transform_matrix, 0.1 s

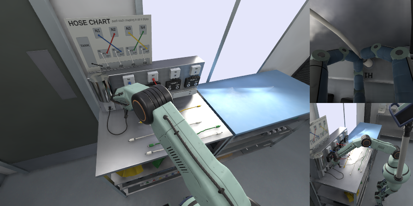R 671 179 45, 41 -31 -86, 78 60 15, 6, tips 0 -13 132, 14 -1 132, -5 -4 132. Base. Head -15 45. Camera 46 188 696, 69 -18 -70, -26 -97 0
matrix: -0.471 0.784 0.405 0.671 0.735 0.603 -0.311 0.179 -0.488 0.151 -0.859 0.045; gripper: 0.006; thumb: 0.000 -0.013 0.132; index: 0.014 -0.001 0.132; middle: -0.005 -0.004 0.132
base: 0.000 0.000 0.000
head: -0.262 0.784

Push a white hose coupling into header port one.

matrix: -0.473 0.781 0.409 0.679 0.734 0.606 -0.307 0.180 -0.487 0.155 -0.859 0.041; gripper: 0.000; thumb: 0.000 -0.005 0.128; index: 0.002 0.000 0.126; middle: 0.005 -0.003 0.125
base: 0.000 0.000 0.001
head: -0.264 0.784
